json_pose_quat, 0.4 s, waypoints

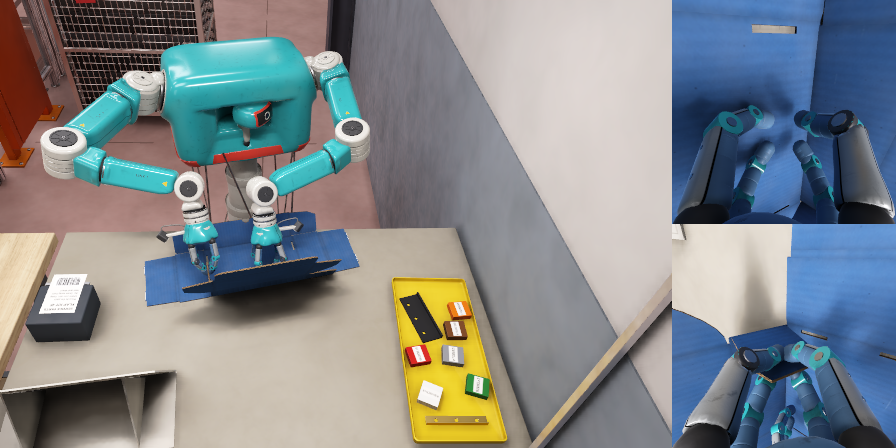R 522 -199 67, 53 2 -85, -58 73 -35, 2, tips 0 -7 123, 7 0 123, 0 8 124, -8 0 123. L 525 -40 21, 44 -4 -90, 67 68 30, 30, tips 0 22 123, 21 0 123, 0 -22 123, -22 0 123. Base. Camera 1393 -240 1061, -66 29 -70, 34 94 7
{"right": {"position": [0.522, -0.199, 0.067], "rotation": [0.259, -0.354, 0.894, -0.093], "gripper": 0.002, "thumb": [0.000, -0.007, 0.123], "index": [0.007, 0.000, 0.123], "middle": [0.000, 0.008, 0.124], "ring": [-0.008, 0.000, 0.123]}, "left": {"position": [0.525, -0.040, 0.021], "rotation": [0.215, 0.395, 0.890, 0.075], "gripper": 0.030, "thumb": [0.000, 0.022, 0.123], "index": [0.021, 0.000, 0.123], "middle": [0.000, -0.022, 0.123], "ring": [-0.022, 0.000, 0.123]}, "base": [0.000, 0.000, 0.000]}

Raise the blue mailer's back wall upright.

{"right": {"position": [0.503, -0.200, 0.035], "rotation": [0.269, -0.353, 0.891, -0.099], "gripper": 0.000, "thumb": [0.000, 0.005, 0.117], "index": [-0.005, -0.001, 0.115], "middle": [0.000, -0.007, 0.114], "ring": [0.004, -0.001, 0.116]}, "left": {"position": [0.525, -0.038, 0.002], "rotation": [0.210, 0.396, 0.891, 0.078], "gripper": 0.062, "thumb": [0.000, 0.022, 0.124], "index": [0.048, 0.000, 0.128], "middle": [0.000, -0.053, 0.127], "ring": [-0.021, 0.000, 0.123]}}
